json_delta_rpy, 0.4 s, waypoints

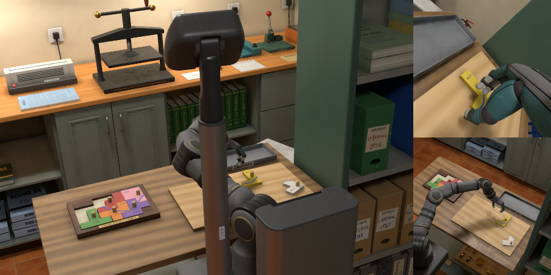R 593 -182 941, 1 0 -100, 5 -100 0, 39, tips 13 13 105, 18 65 106, 3 65 106. Base. Camera -908 513 1851, 83 -34 -44, -39 -92 -5

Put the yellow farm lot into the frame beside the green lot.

{"arm": {"position": {"x": -9.7, "y": -69.2, "z": -6.7}, "rotation": {"roll": -0.1, "pitch": 0.1, "yaw": -17.9}, "grip": 0.51, "thumb": {"thumb_x": 0.0, "thumb_y": -1.0, "thumb_z": 0.0}, "index": {"index_x": 0.0, "index_y": 1.0, "index_z": 0.0}, "middle": {"middle_x": 0.0, "middle_y": -0.1, "middle_z": 0.0}}}
